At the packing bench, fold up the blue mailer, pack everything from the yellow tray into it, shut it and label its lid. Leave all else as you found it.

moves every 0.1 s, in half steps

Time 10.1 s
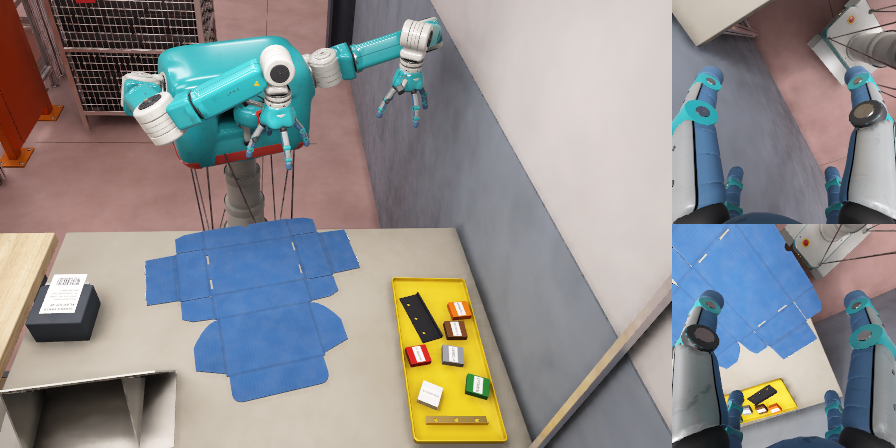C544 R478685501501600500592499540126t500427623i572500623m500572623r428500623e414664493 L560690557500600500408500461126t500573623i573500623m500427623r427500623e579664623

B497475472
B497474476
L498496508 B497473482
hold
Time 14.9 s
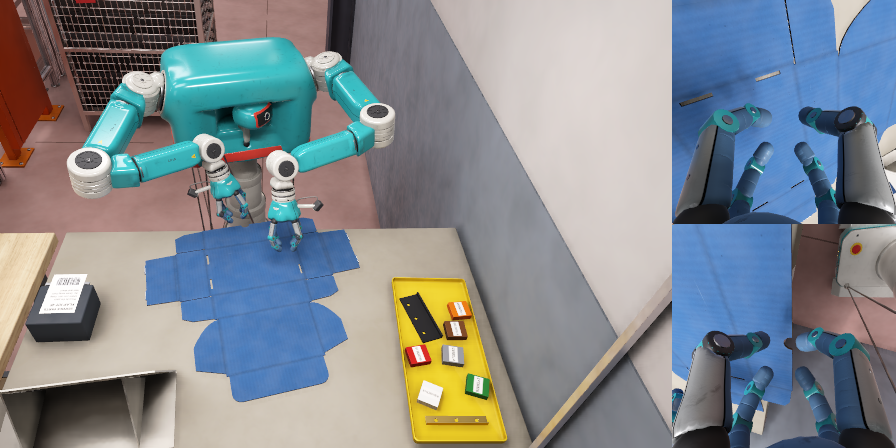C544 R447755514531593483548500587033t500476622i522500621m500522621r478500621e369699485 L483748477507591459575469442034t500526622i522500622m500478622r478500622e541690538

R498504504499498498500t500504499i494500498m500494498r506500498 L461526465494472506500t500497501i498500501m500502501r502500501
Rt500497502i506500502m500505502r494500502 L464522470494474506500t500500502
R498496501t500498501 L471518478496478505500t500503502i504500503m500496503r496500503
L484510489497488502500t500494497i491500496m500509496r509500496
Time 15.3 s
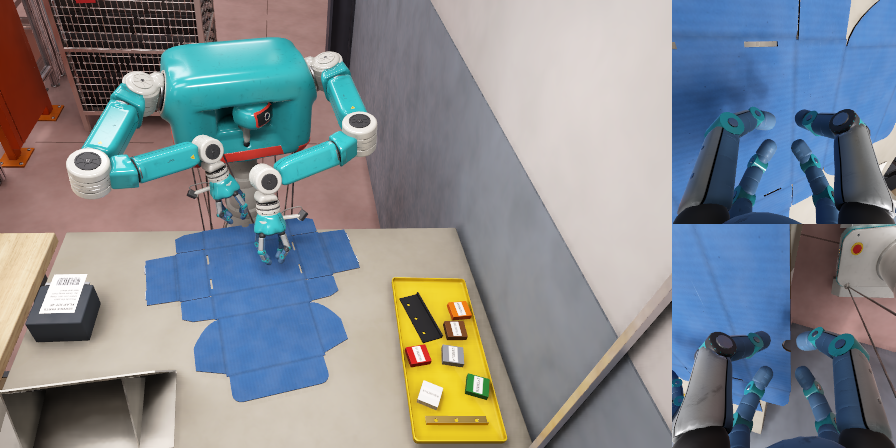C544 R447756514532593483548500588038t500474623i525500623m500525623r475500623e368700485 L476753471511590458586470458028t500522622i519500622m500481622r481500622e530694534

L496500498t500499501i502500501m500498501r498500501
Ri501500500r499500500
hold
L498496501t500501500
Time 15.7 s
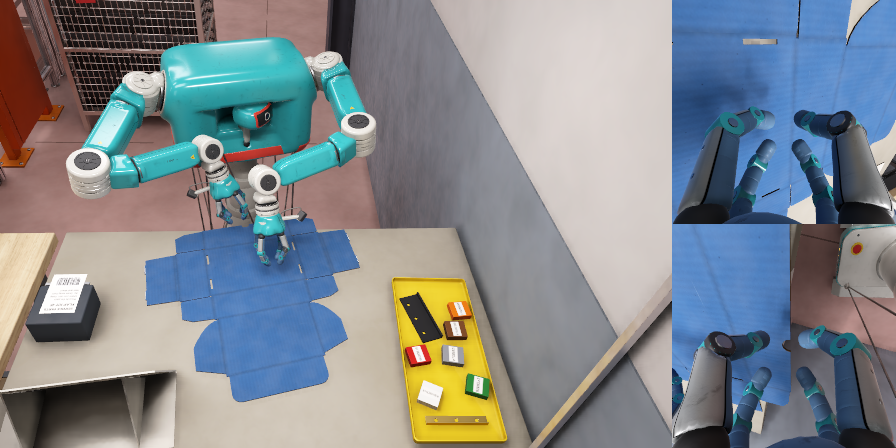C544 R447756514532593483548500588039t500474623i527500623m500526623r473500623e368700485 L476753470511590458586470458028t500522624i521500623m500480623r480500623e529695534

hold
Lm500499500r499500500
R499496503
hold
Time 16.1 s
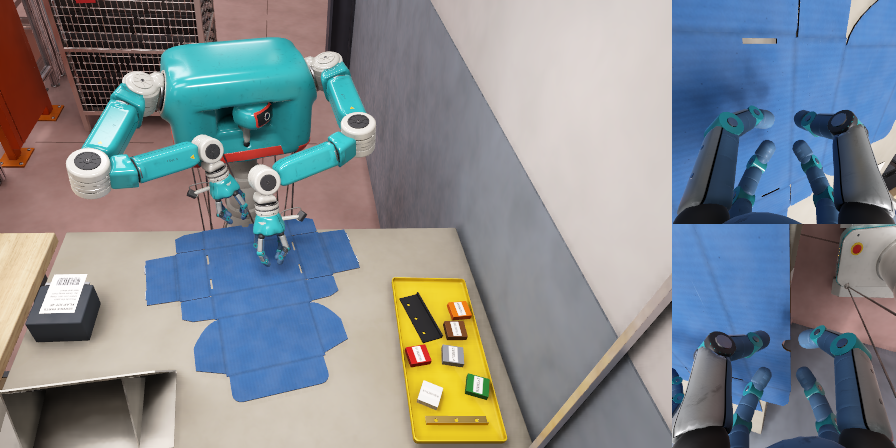C544 R447755514532593483548500588039t500474623i527500623m500526623r473500623e368700485 L476753470511590458586470458030t500522623i521500623m500479623r479500623e529695534

hold
hold
R504516500498500497500 L496522500
R509534499496500493500 L490546499500498500500
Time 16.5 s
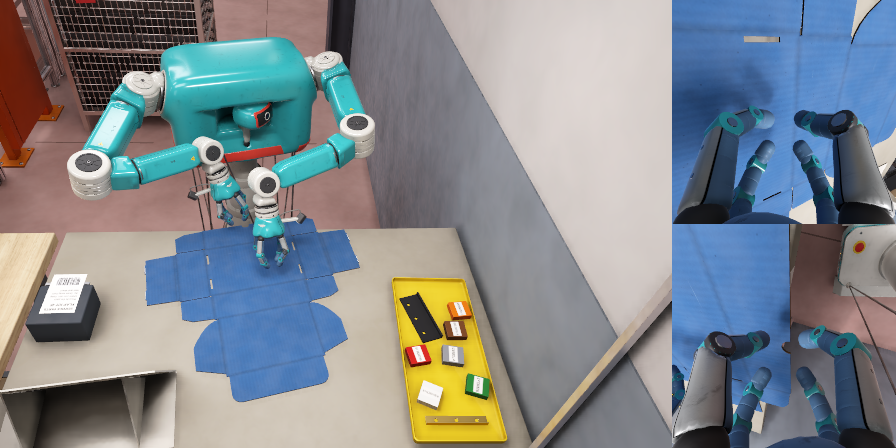C544 R447758514533592482548500588039t500474623i527500623m500526623r473500623e368701485 L475757470511590458586470458030t500522623i521500623m500479623r478500623e528696534

R507536496496500493500 L490546499
R504526495 L493536500
R502514499 L498530501
L499526503
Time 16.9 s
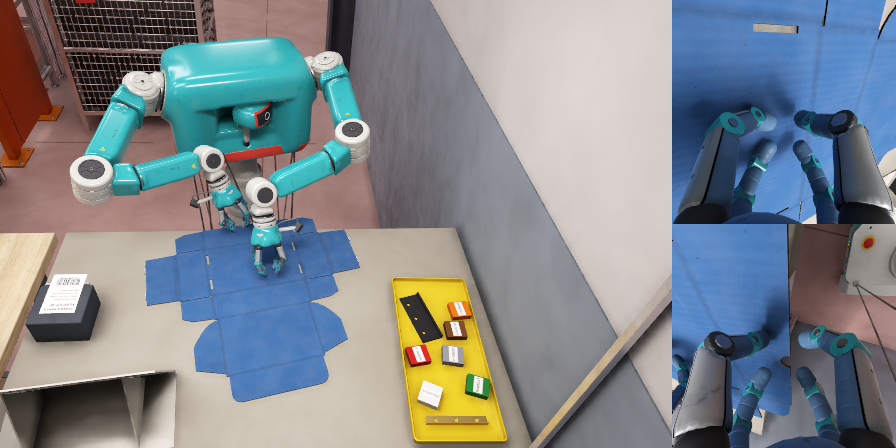C544 R448763513536591480548500588040t500473623i527500623m500526623r473500623e368706486 L474763470511590457586470459027t500522623i518500621m500481621r478500623e526701534

L501526502i504500502m500497502
Li506500503m500495503
Li508500504m500493504
Li510500505m500491505
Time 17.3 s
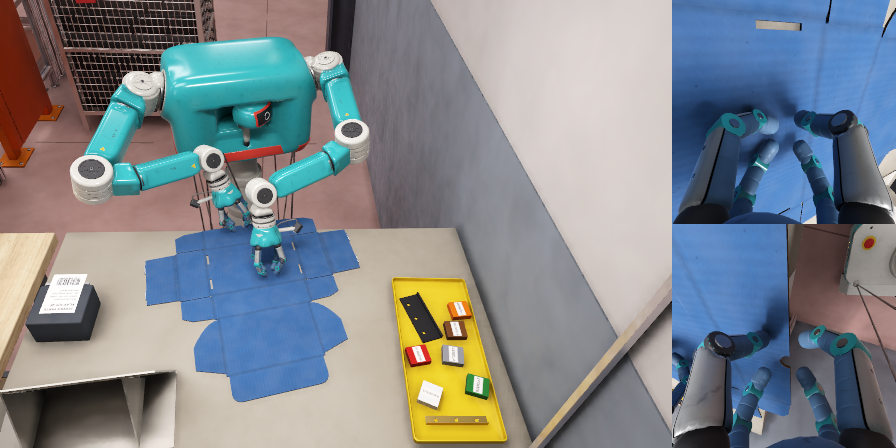C544 R448763513536591480548500588040t500473623i527500623m500526623r473500623e368706486 L473764470511590457586470459025t500522623i516500620m500484620r478500623e526701534

R501500497 L505522501i511500505m500490505
R502500492 L505524501i512500505m500489505
R504500486 Li514500506m500488506
R504500484 L505526501i515500506m500487506
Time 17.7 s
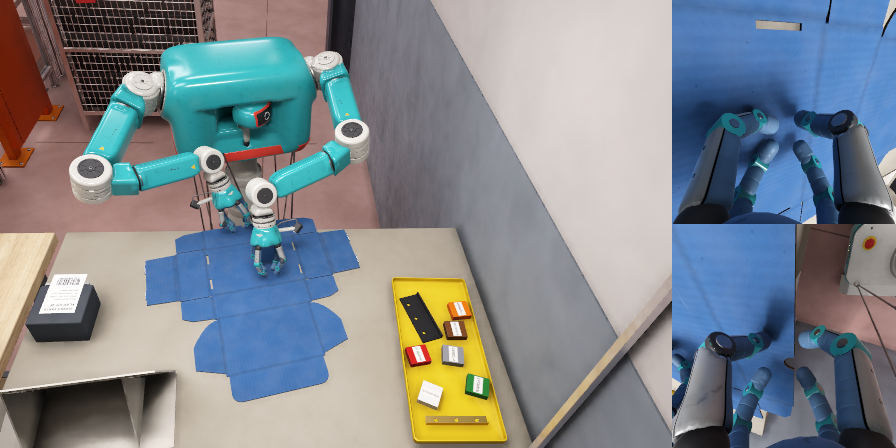C544 R449763512536591480548500588038t500475623i527500623m500526623r473500623e367706486 L473764470510590457586470459025t500522623i516500620m500484620r478500623e526701534

R504500484t500498501 Li516500507m500485507
Li518500507m500484507
R502500492t500497501i499500500 Li519500507m500483507
Li521500507m500481507
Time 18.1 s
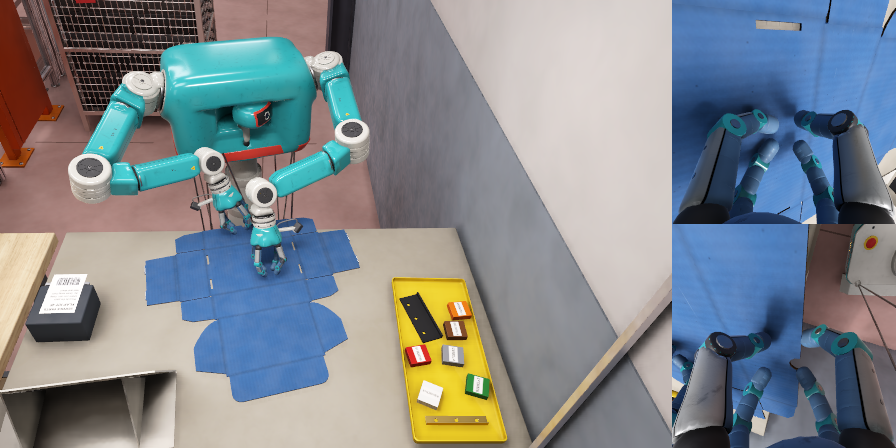C544 R449763511536591481548500588038t500475623i528500624m500526623r473500623e367705486 L473764470510590457586470459024t500522623i516500621m500484621r478500623e526701534

Rt500496501 Li522500507m500480507
R501498495i497500499 Li523500507m500479507
R500488493t500496501 Li525500507m500478507
R500478488t500497501 Li526500507m500476507
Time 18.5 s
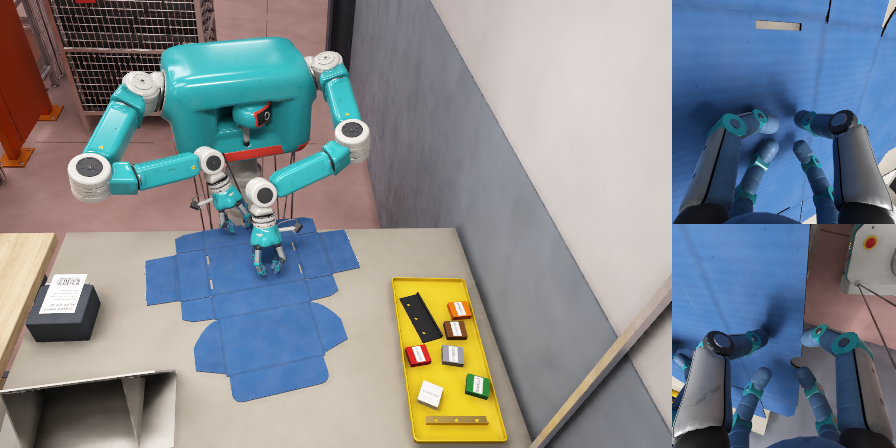C544 R449762510536591481548500588042t500471624i529500624m500526623r473500623e367705486 L473764470510590457586470459025t500522623i516500621m500484621r478500623e526701534

R501468486501500502500t500501500i496500499 Li527500507m500475508
R500460481i494500499e497460495 Li529500507m500474508
R501456474500500504500 Li530500507m500473508
R504456467i491500498 Li531500507m500471507
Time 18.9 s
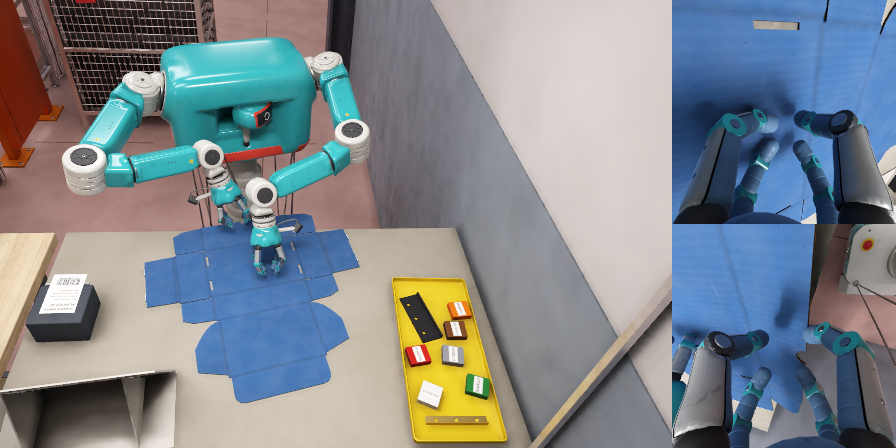C544 R449754507533593482548500588040t500473623i533500625m500526623r473500623e367698485 L473763470510589456586470459024t500522623i517500621m500484622r478500623e526701534

R508456458502500503500i490500497 Li532500507m500470507
R510460450502500503500i487500496 Li533500506m500470506
R512468446i485500496 Li533500506m500469506
R512480446i484500496 Li534500505m500468505
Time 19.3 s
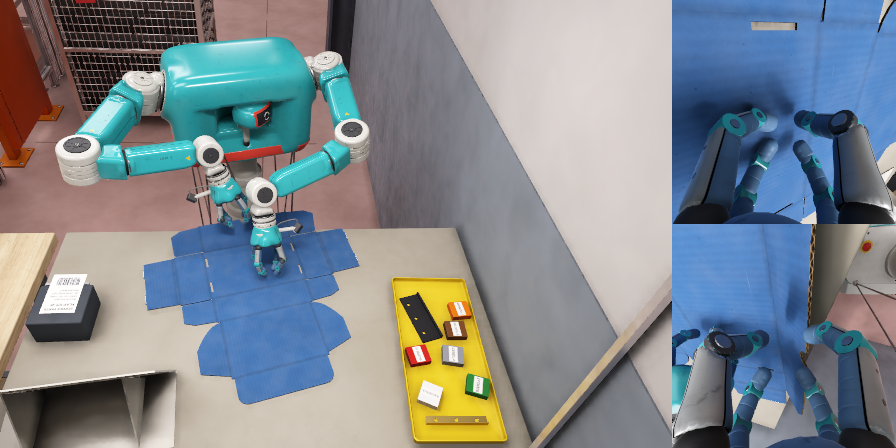C544 R450746500532594484548498588040t500473623i532500623m500526623r473500623e365691485 L473763469511589456586470460026t500522623i518500622m500482623r478500623e526701534

R510492457i484500496 Li535500505
Li535500505m500467505
R505506488497498499500i490500498 Li536500505m500466505
Li537500505m500465504
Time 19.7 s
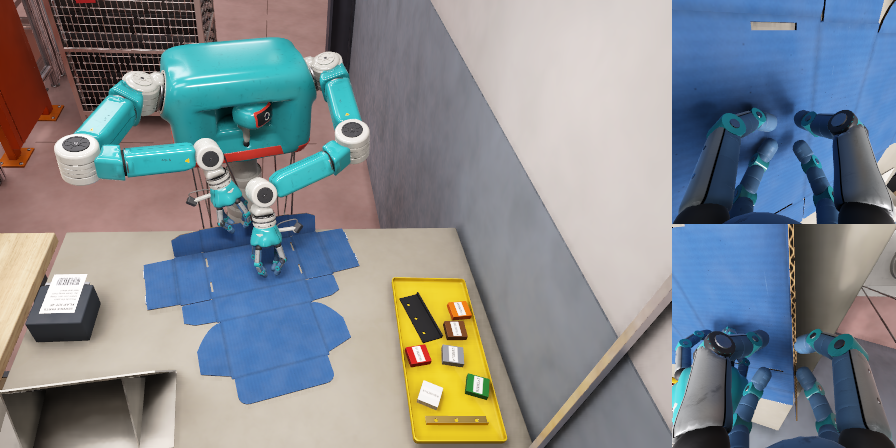C544 R451746496531594483548500588040t500473623i521500621m500526623r473500623e365690485 L473763469511589456586470459026t500522623i518500622m500482623r478500623e526701534

Ri496500500 Lm500464504
Ri497500501 Li538500504m500464504
R497498488500498500500i499500501 Li539500504m500464504
R483498475500494500500i500500501 Lm500463504
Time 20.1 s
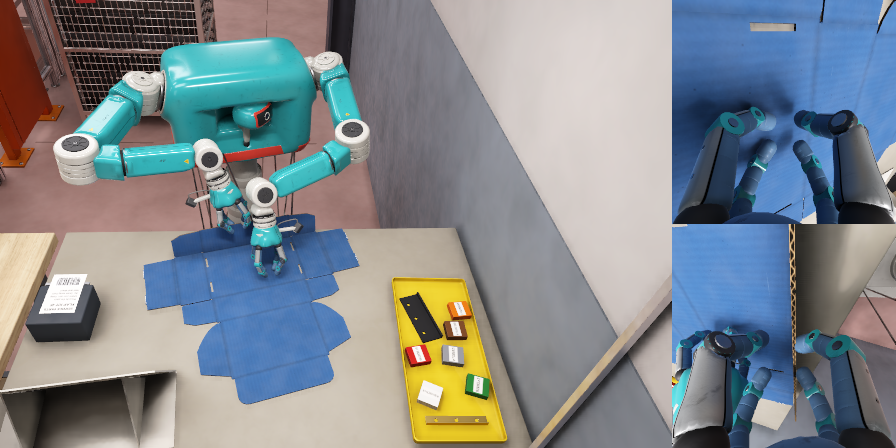C544 R451746495531593484547500588040t500473623i521500622m500526623r473500623e364690485 L474763469511589456586470460028t500522623i519500622m500480622r478500623e526701534

R471500459499494498500 Li539500504
R464502447499496498500i501500500 Lm500463504
R463506438500498500500i501500500
R462514436i502500500 Lm500463504
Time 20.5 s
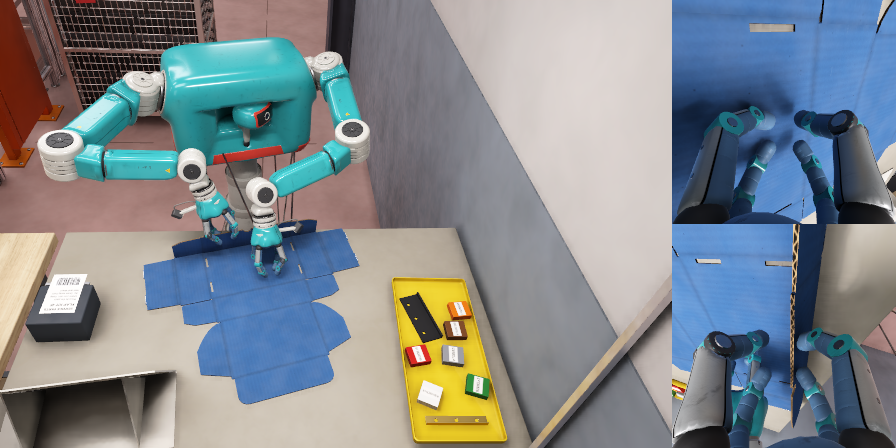C544 R443748484533593485544499590040t500473623i524500623m500526623r473500623e355690487 L474763469511589456586470460029t500522623i520500622m500480622r478500623e526701534

R470520441 Li539500504
R482528446i502500500 Lm500463504
R491528454i503500500
R496516474
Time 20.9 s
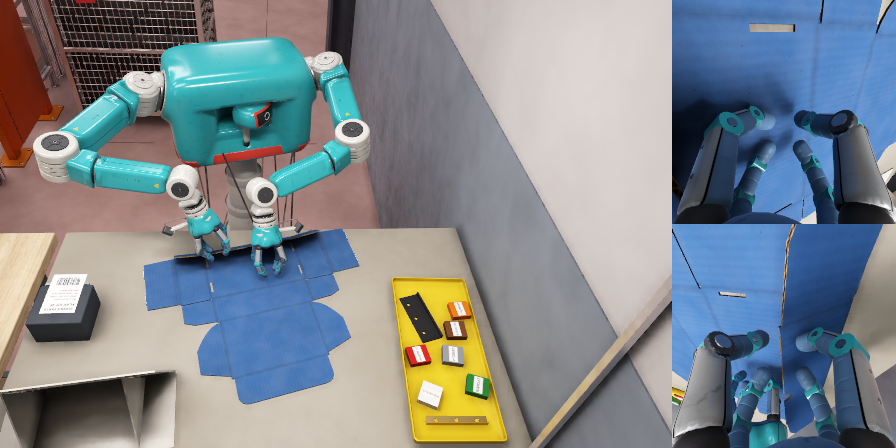C544 R440753476533593485544499590040t500473623i524500621m500526623r473500623e351692488 L474763469511589456586470460029t500522623i520500622m500479622r478500623e526701534

R494496497i504500502
R489474516i505500502
R485458534
R484452544i504500502 Lm500463504
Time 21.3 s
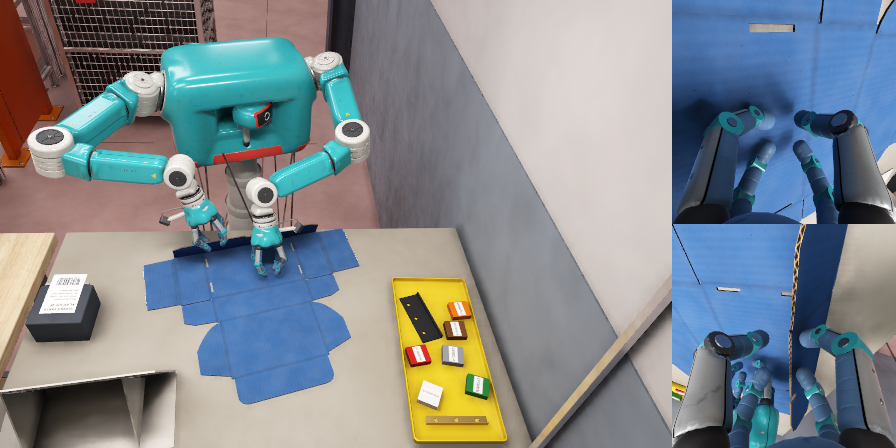C544 R437746481532593484544500590040t500473623i529500623m500526623r473500623e349689489 L474763469511589456586470460029t500522623i520500622m500479622r478500623e526701534

R482452541
R478452525 Li539500503
R473460493i498500500
R469470448i497500499
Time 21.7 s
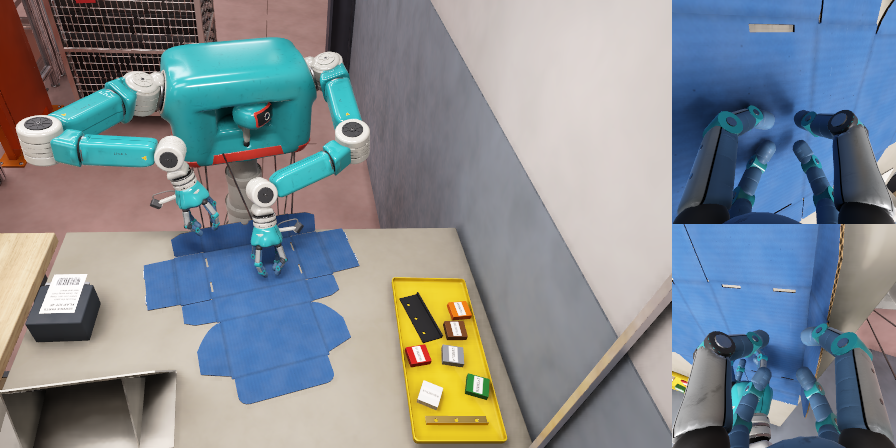C544 R432737483532593484544500590040t500473623i529500624m500526623r473500623e343684492 L474763469511589456586470459029t500522623i521500622m500479622r478500623e526701534

R471486415e478486513
R475502403i498500499
R481514402
R485524404
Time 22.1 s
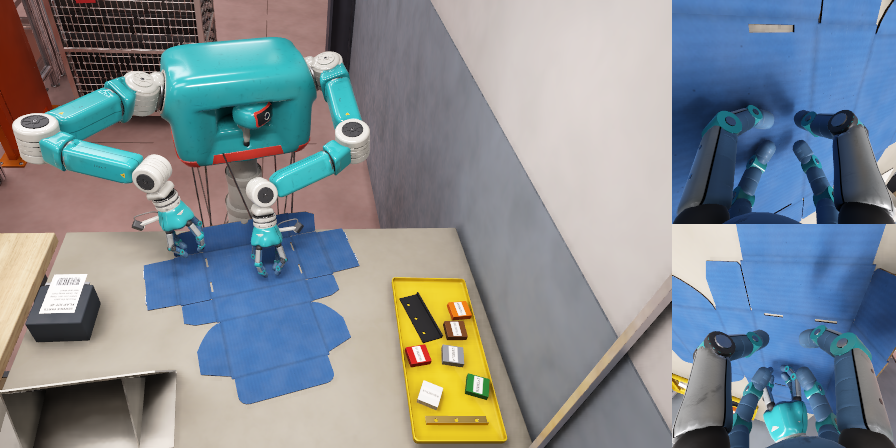C544 R427738462532593484544500590040t500473623i527500623m500526623r473500623e341683494 L474763469511589456586470459029t500522623i521500622m500479622r478500623e526701534

R488530405 Li537500504
R490532404
R492534407
R493542414
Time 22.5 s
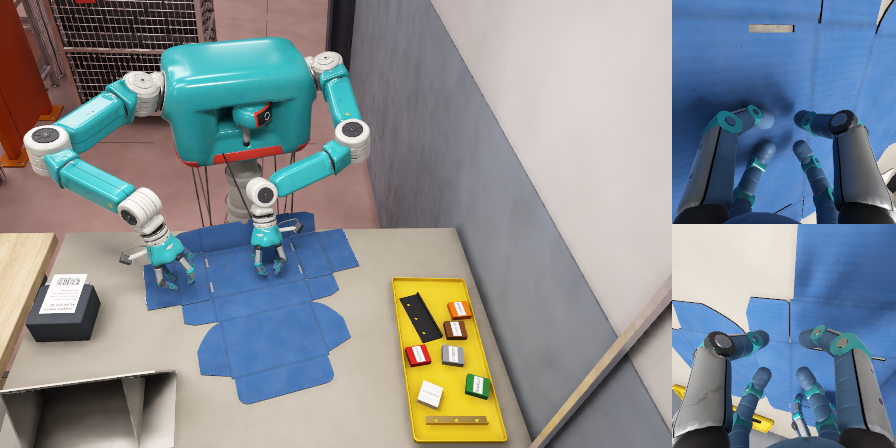C544 R425746442532593484544500590040t500473623i527500623m500526623r473500623e346689490 L474763469511589456586470459029t500522623i521500622m500479622r478500623e526701534

R498550429 Li536500504
R502552452
R504542475
R503520489 Li535500504
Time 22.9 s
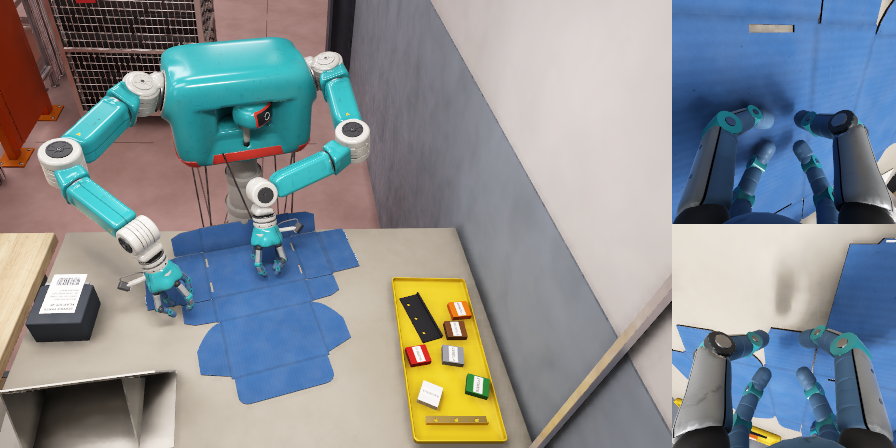C544 R425756433532593484544500590040t500473623i527500623m500526623r473500623e353696488 L474763469511589456586470459029t500522623i521500622m500479622r478500623e526701534

hold
hold
hold
Li534500505
R501500497
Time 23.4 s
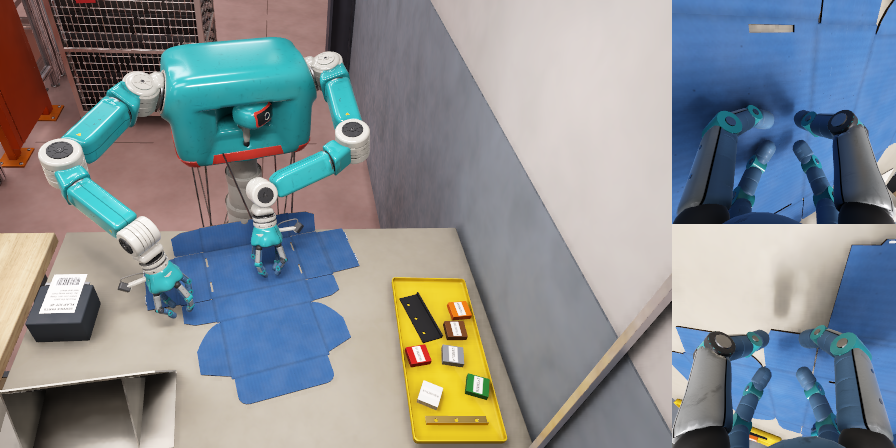C544 R425756433532593484544500590040t500473623i527500623m500526623r473500623e353697488 L474763469511589456586470459029t500522623i521500622m500479622r478500623e526701534

hold
R501500497 Li533500505
hold
hold
R507516496
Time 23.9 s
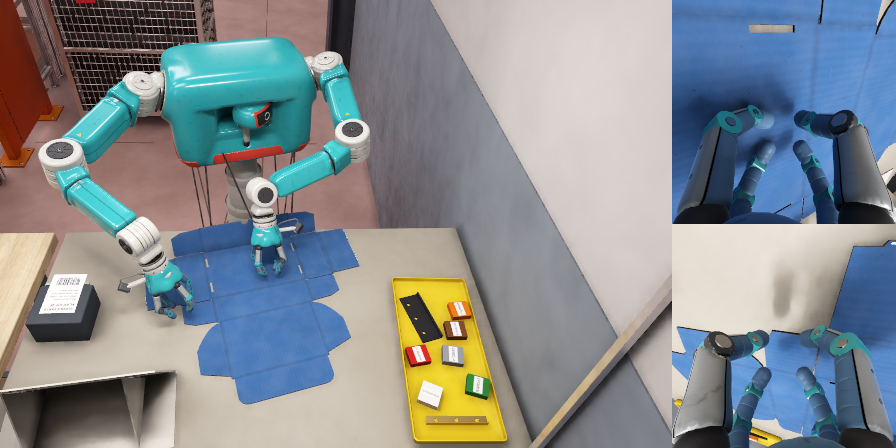C544 R425756432532593484544500590040t500473623i527500623m500526623r473500623e353697488 L474763469511589456586470460029t500522623i521500622m500479623r478500623e526701534

R509530492
R509530495e512510497 Li532500505
R505522497
R503512498
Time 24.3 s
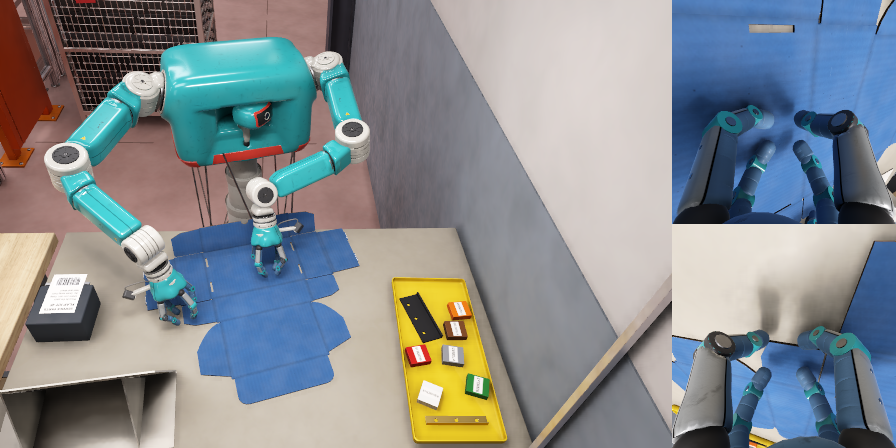C544 R427762432532593484544500590040t500473623i525500622m500526623r473500623e356699487 L474763469511589456586470460029t500522623i521500622m500479623r478500623e526701534

hold
Li531500505
Ri504500502 Lm500464504
R502504499
R510506501i505500502
R519506505 Li530500505
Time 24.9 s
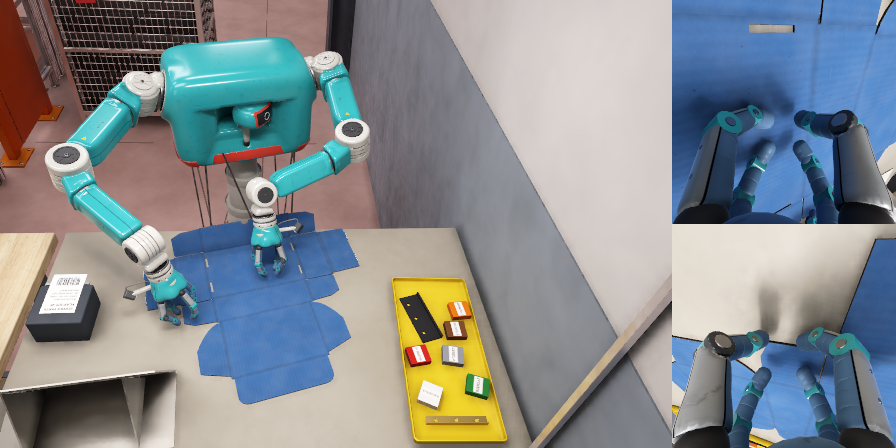C544 R427762432532593484544500590040t500473623i524500622m500526623r473500623e356699487 L474763469511589456586470460029t500522623i521500622m500479623r478500623e526701534

R522506506i506500503
R524508509i506500503
R522510510
hold
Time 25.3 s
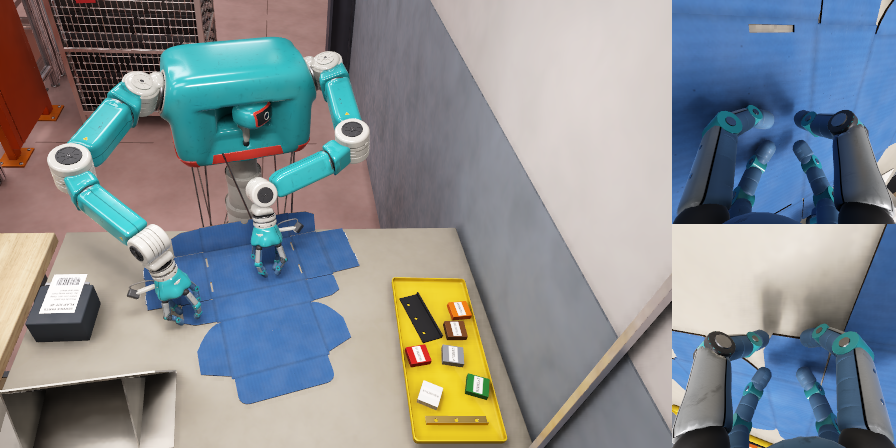C544 R429761432531593482545502589040t500473623i529500623m500526623r473500623e358699487 L474763469511589456586469460029t500522623i521500622m500479622r478500623e526701534

Li529500506
Ri501500502
R516512511i500500502
R512502509
R510492508i499500502 Li529500505
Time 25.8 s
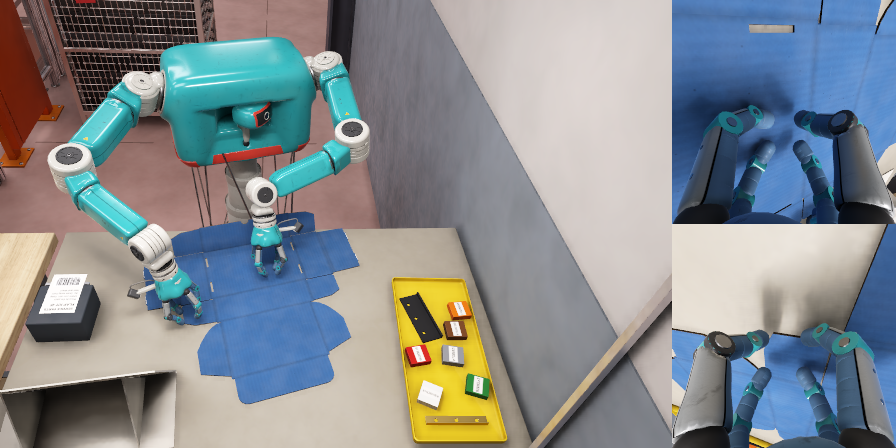C544 R429761432531594483544502590040t500473623i530500624m500526623r473500623e358699487 L474763469511589456586469460029t500522623i521500623m500479623r478500623e526701534

R512478509
R516464507i496500500
R523456507i493500498
R532454511i490500497
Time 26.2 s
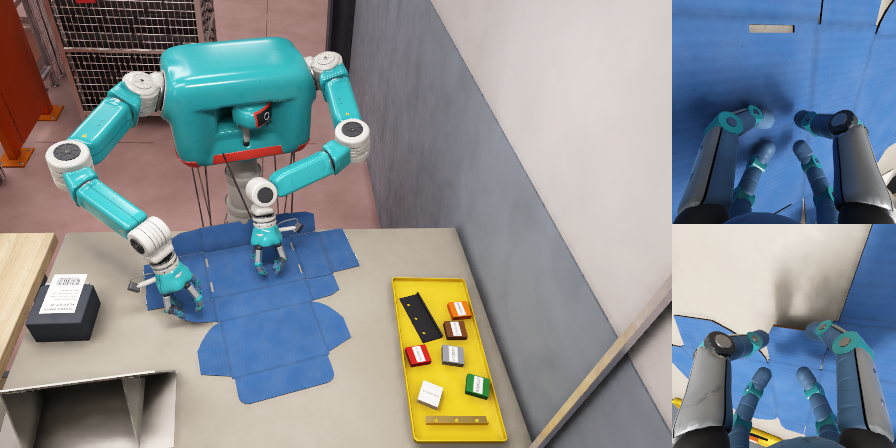C544 R431755433531593483544501590040t500473623i536500626m500526623r473500623e358696486 L474763469511589456586470460029t500522623i521500623m500479623r478500623e526701534

R544458516i487500497
R556464520i485500496
R565478524i483500496e531488493
R564494522i483500496e534494494 Le496514500
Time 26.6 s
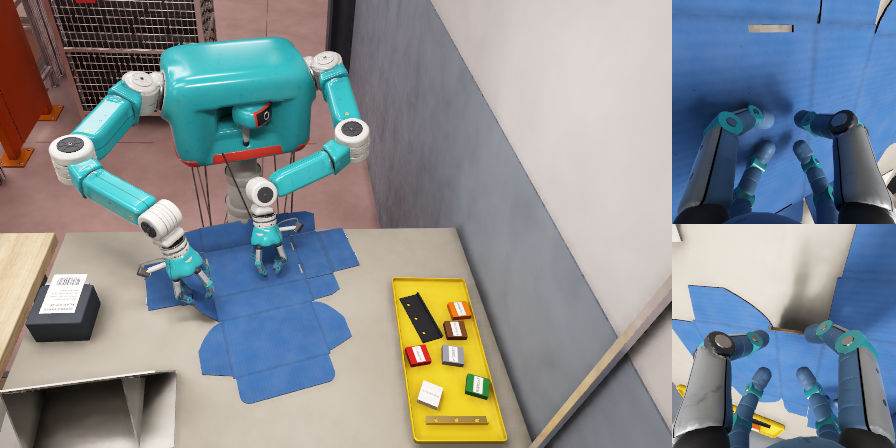C544 R438744436531594483544502590040t500473623i531500623m500526623r473500623e363691485 L474763470512589456586469460030t500522623i521500623m500479623r478500623e526701534

R544510511i486500497
R518514499i495500501
Ri503500502
Ri508500503
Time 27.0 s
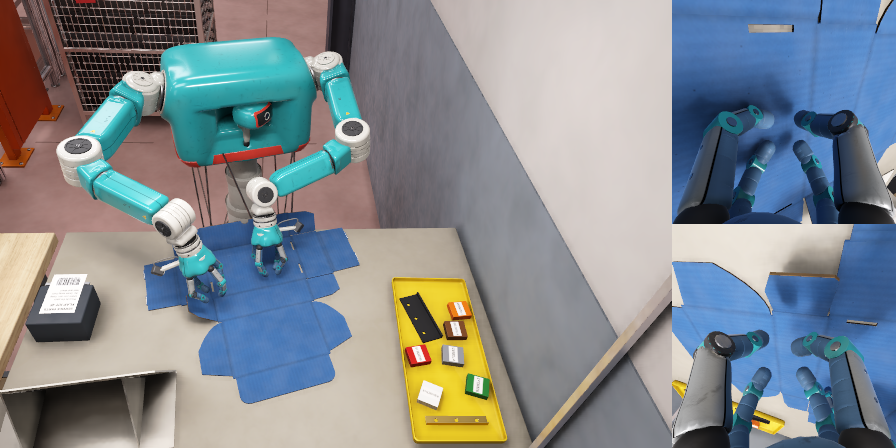C544 R444746438532593484544500590040t500473623i518500621m500526623r473500623e366691485 L474763470511589457586470459030t500522623i521500623m500479623r478500623e526700534

Ri508500502
hold
hold
Li528500505
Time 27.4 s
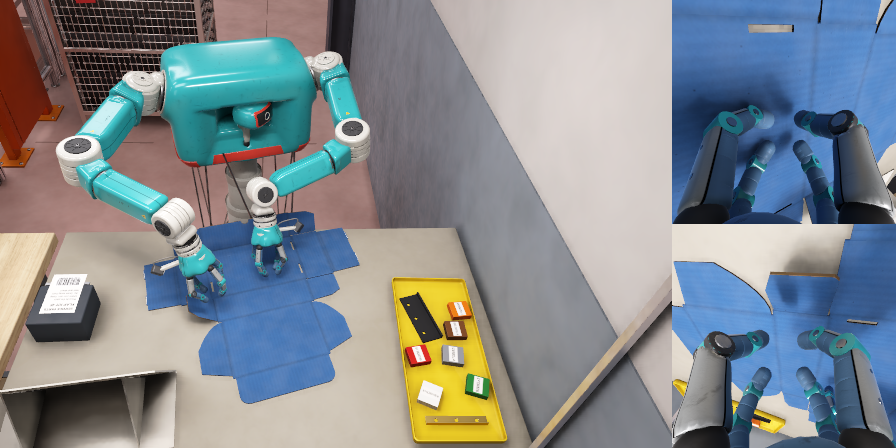C544 R444746438532593484544500590040t500473623i526500623m500526623r473500623e366691485 L474763470511589457586470459030t500522623i521500623m500479623r478500623e526700534

Ri501500500 Lm500465504
hold
hold
R472512489
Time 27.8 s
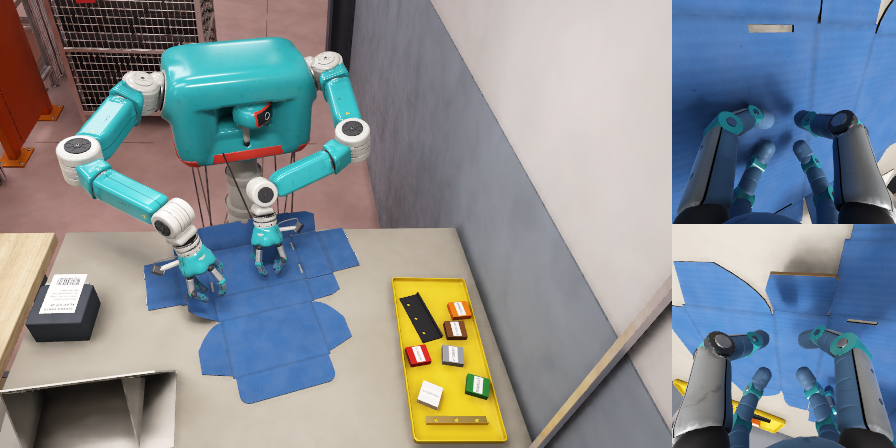C544 R444746438532593484544500590040t500473623i526500623m500526623r473500623e366691485 L474763470511589457586470459030t500522623i521500623m500479623r478500623e526700534

R446522479
R429534475
R432544475
R450552483
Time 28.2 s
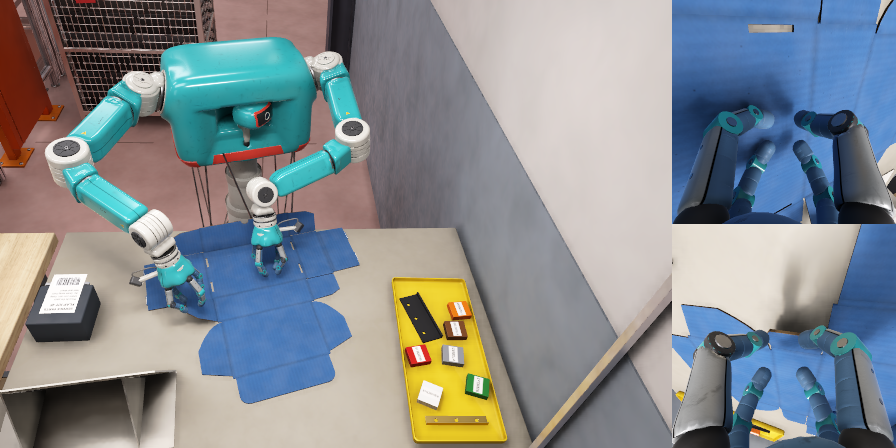C544 R431753433532593484544500590040t500473623i526500623m500526623r473500623e357695487 L474763470511589457586470459030t500522623i521500623m500479623r478500623e526700534

R472550489
R489532493
hold
hold
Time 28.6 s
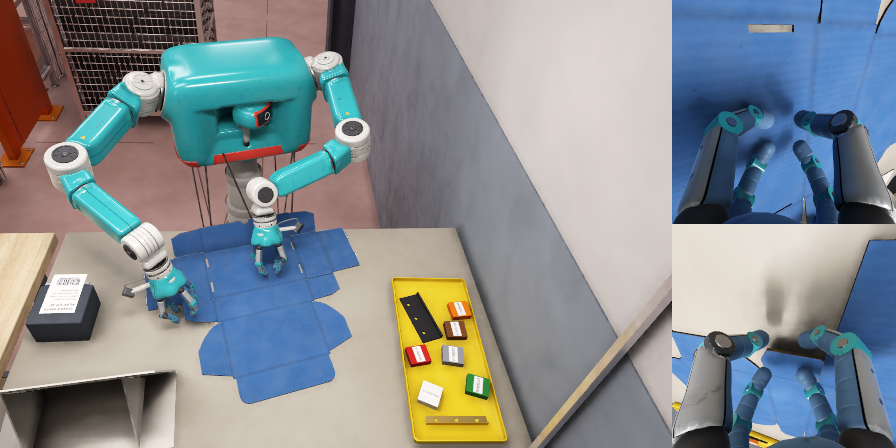C544 R427759432532593484544500590040t500473623i526500623m500526623r473500623e356699487 L474763470511589457586470459030t500522623i521500623m500479623r478500623e526700534

hold
R510506501
R521510504
R525498504
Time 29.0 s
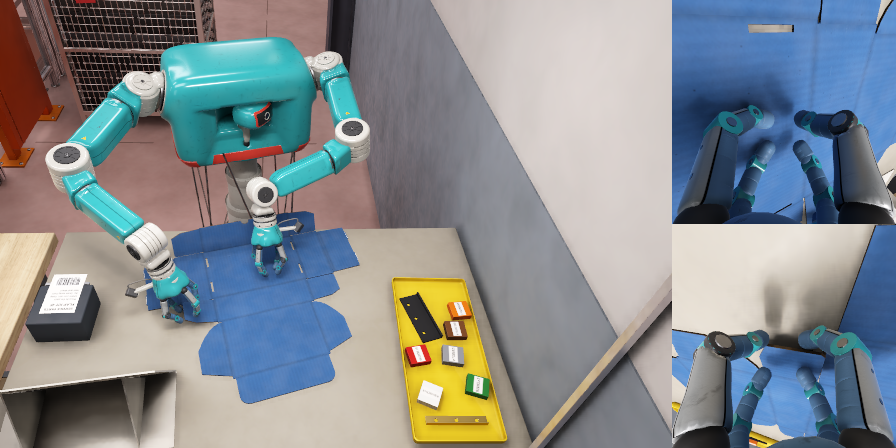C544 R429760432532593484544500590040t500473623i527500623m500526623r473500623e357699487 L474763470511589457586470459030t500522623i521500623m500479623r478500623e526700534

R524482505e515484494
R527468507i499500500
R531460509t500503499
R538458513
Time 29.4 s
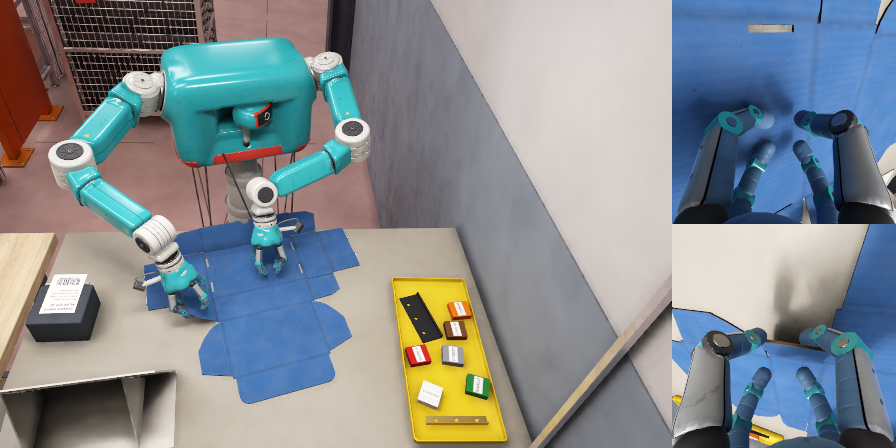C544 R434754434532593483545501590043t500470624i528500623m500526623r473500623e360695486 L474763470511589457586470459030t500522623i521500623m500479623r478500623e526700534

R544460516t500505499
R552468518t500505499i498500500
R558476519t500505499i499500500
R559490516t500503499 Lm500466504
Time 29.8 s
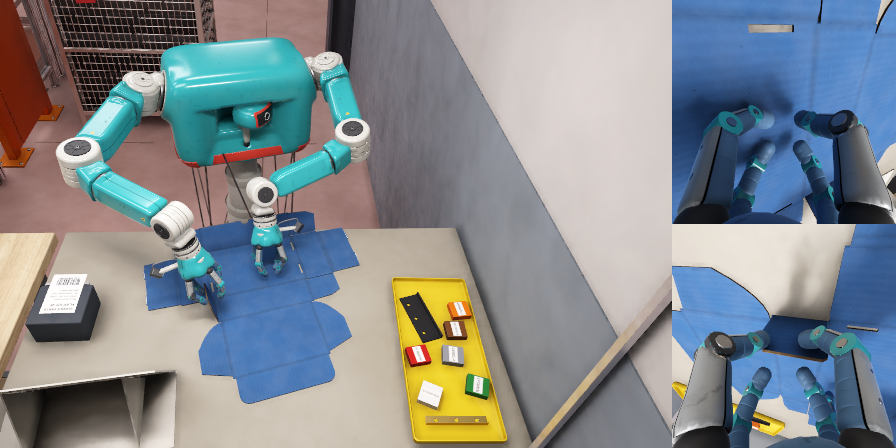C544 R445747438532593484544500590039t500474623i527500623m500526623r473500623e366692485 L474763470511589457586470459030t500522623i521500623m500479623r478500623e526700534

R559508516
R556524516t500499500
R550536514t500498501
R542544512e533518501
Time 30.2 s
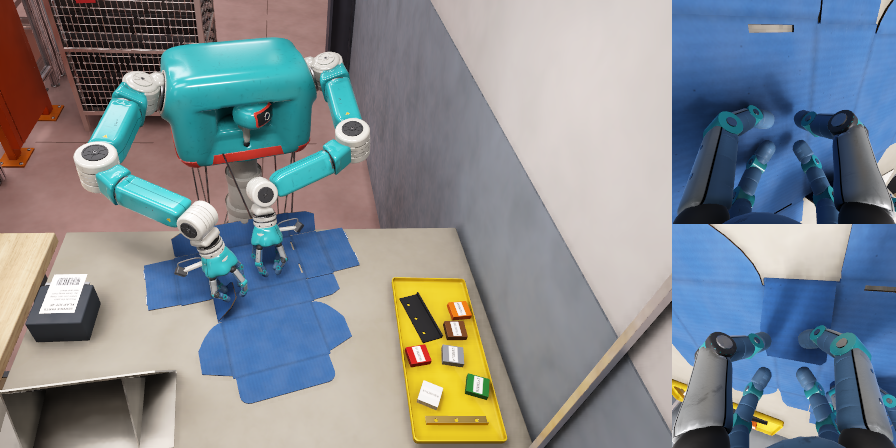C544 R457751442532593484544500590038t500475623i527500623m500526623r473500623e376695484 L474763470511589457586470459030t500522623i521500623m500479623r478500623e526700534

R531542509
R519526505
R503508498
R486480492
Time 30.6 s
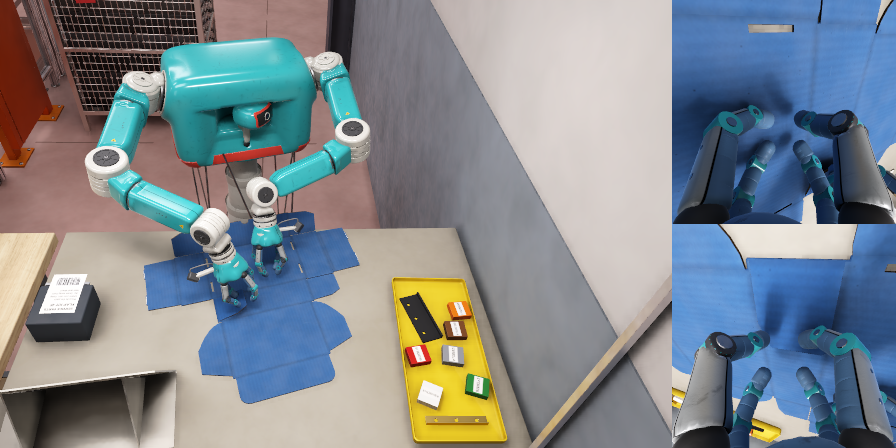C544 R461757443532593484544500590040t500474624i526500623m500526623r473500623e380698484 L474763470511589457586470459030t500522623i521500623m500479623r478500623e526700534

R472460484t500505500i496500500m500496500r504500500
R464460482t500506500i495500500m500495500r505500500
R461470481t500506500i495500500m500495500r505500500 Li527500505
R463484485497500506500t500506500i495500500m500495500r505500500
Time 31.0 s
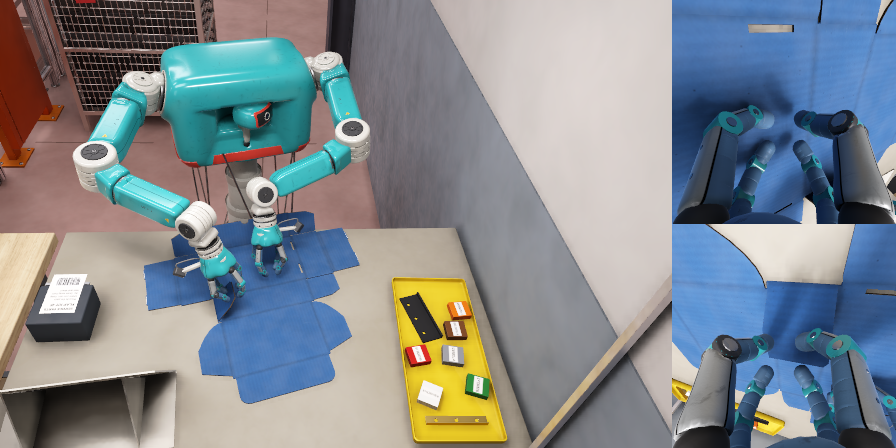C544 R454749440532593484544500590030t500479624i522500623m500522623r477500623e374694484 L474763470511589457586470459030t500522623i521500623m500479623r478500623e526700534

R468496489491502512500t500506500i495500500m500495500r505500500
R472502491486504515500t500506500i495500500m500494500r505500500
R473506493485504518500t500506500i495500500m500494500r506500500
R475506494487504517500t500506500i495500500m500494500r506500500
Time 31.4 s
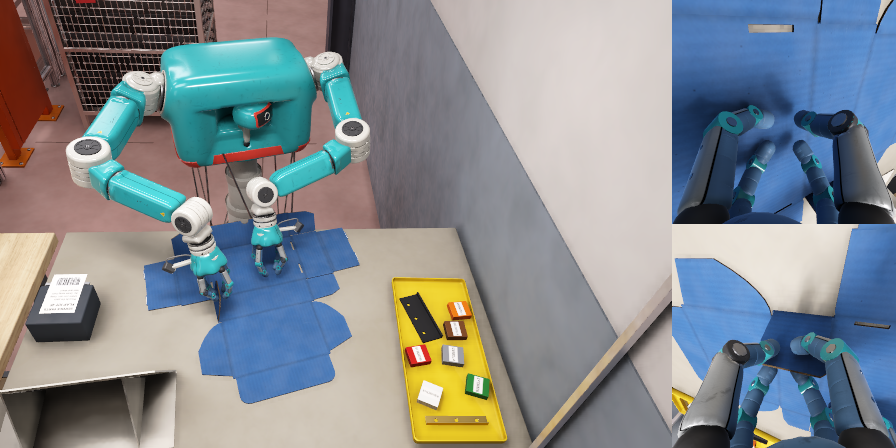C544 R447749438521594474546514588017t500486624i517500623m500517624r482500623e371691484 L474763470511589457586470459030t500522623i521500623m500479623r478500623e526700534

R480504493488504514500t500506500i495500500m500494500r506500500
Rt500506500i495500500m500494500r506500500
R496502498t500506500i494500500m500494500r506500500
Rt500501499i494500499r506500499
